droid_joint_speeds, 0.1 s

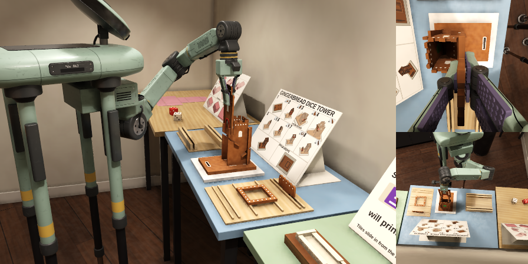R joints -24 119 57 101 51 107 19, 518 -249 1138, -2 -8 -100, -92 38 -1, 6. Torso joints 618. Base. Camera -288 -1116 1418, 57 75 -32, 80 -61 1

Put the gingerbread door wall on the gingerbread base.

[-0.05, -0.20, 0.17, 0.32, 0.17, -0.23, -0.05, 1.00, 0.000, 0.000, 0.000, 0.00]
